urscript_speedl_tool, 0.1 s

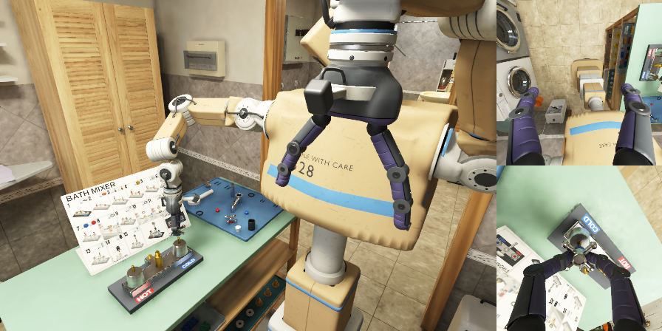R -246 607 800, 0 100 0, 10 0 -100, 14, tips 0 -16 144, 0 15 145. L 107 164 287, -1 100 -1, -78 0 63, 126, tips 0 75 146, 0 -74 147. Base. Camera 759, 0 40 91, 100 -1 0

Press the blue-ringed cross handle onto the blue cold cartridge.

speedl(in_tool([0.000, 0.000, 0.000, 0.00, 0.00, 0.00]), a=5) # right
rq_move(254) # right
set_thumb([0.000, 0.000, 0.000]) # right
set_index([0.000, 0.000, 0.000]) # right
speedl(in_tool([0.000, 0.000, 0.000, 0.00, 0.00, 0.00]), a=5) # left
rq_move(0) # left
set_thumb([0.000, 0.000, 0.000]) # left
set_index([0.000, 0.000, 0.000]) # left
set_base([0.000, 0.000, 0.00])
